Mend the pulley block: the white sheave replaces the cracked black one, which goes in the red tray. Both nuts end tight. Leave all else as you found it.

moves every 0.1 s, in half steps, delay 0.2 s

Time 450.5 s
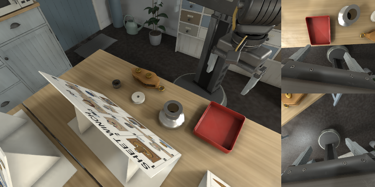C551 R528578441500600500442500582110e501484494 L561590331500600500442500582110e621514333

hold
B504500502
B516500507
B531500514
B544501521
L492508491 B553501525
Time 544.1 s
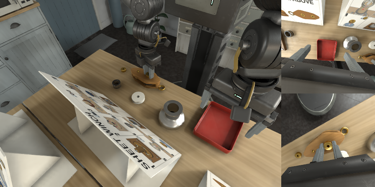C551 R502623376500600500560500420027e466531419 L549590299500600500432500573110e608514308

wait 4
R500500500500452500500
R500500500500406500500
R500502500500386500500
R500502500500384500500
R500502500498384500500e514472498
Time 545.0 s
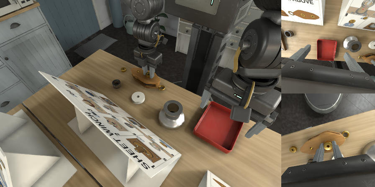C551 R502623376500600500582500443027e466530419 L549590299500600500432500573110e608514308

R500502500500384500500
R500502500500384500500
R500502500500386500500
R500500500500384500500
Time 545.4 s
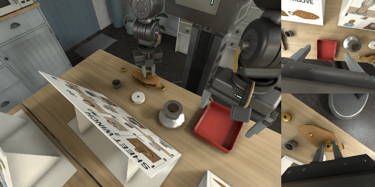C551 R502623376500600500594500533027e470523418 L549590299500600500432500573110e608514308

R500500500500384500500
R498500500500384500500e518470499
R498500500500384500500
R500500500500384500500
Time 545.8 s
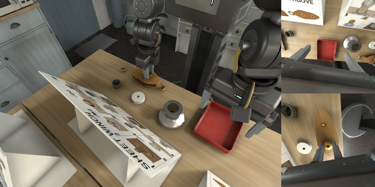C551 R503623376500600500549500587027e472520418 L549590299500600500432500573110e608514308

R500500502500384500500
R500502502500382500500
R500500500500392500500
R498500500500432500500
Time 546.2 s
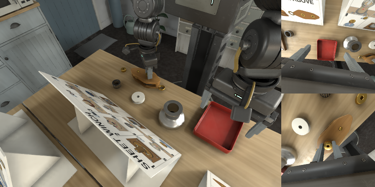C551 R503623376500600500458500591027e477513417 L549590299500600500432500573110e608514308

R498500500500474500500
hold
R500500500
R500500500500500500500
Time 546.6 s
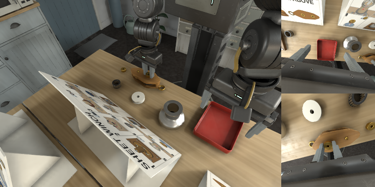C551 R502623376500600500425500567027e479511417 L549590299500600500432500573110e608514308

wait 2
R500498500
R500494500
hold
R500496500
hold
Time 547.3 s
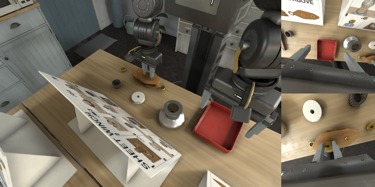C551 R502623376500600500425500566027e479511417 L549590299500600500432500573110e608514308

hold
hold
R500486500
R492472503500502500500
R460468515500516500500e479472530
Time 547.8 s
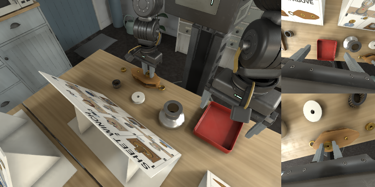C551 R502622376500600500425500567027e479511417 L549590299500600500432500573110e608514308

R426474529500530500500
R409490539500536498500
R408502542500534500500
R413508541500534500500
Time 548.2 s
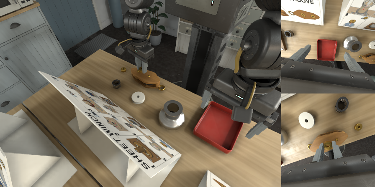C551 R493617380500600500435500576027e474506423 L550590299500600500432500573110e608514308

R417508538500534500500
R417508538500534500500e443518550
R415514538500534502500e441528550
R420536530500536502500e442552540
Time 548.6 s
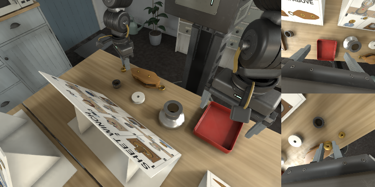C551 R473618389500600500459500591027e459509436 L549590299500600500432500573110e608514308

R432558517502536500500e449572525
R457568507502534500500
R480560501500530502500
R496538499498518502500
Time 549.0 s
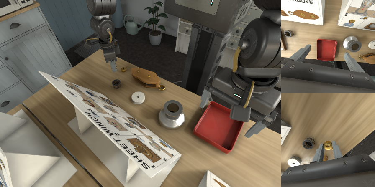C551 R458629393501600501483499599027e448521442 L549590299500600500432500573110e608514308

R500518500
R500510502
R500508502
hold
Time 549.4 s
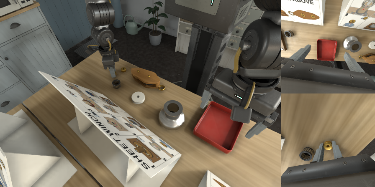C551 R458634393500600500491500600027e447526441 L549590299500600500432500573110e608514308

hold
hold
hold
R500500500
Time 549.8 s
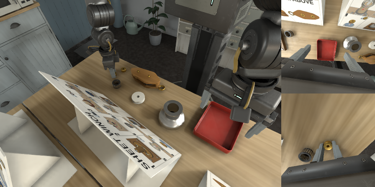C551 R458635393500600500491500600027e447526441 L549590299500600500432500573110e608514308

R500500500500500500515
hold
hold
hold
hold
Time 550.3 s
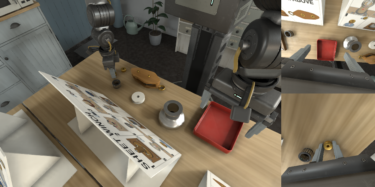C551 R458635393500600500491500600042e447526441 L549590299500600500432500573110e608514308

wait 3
R500478500500506500500
R502454500500514500518
R517434495500524500500
R537432490500532500540
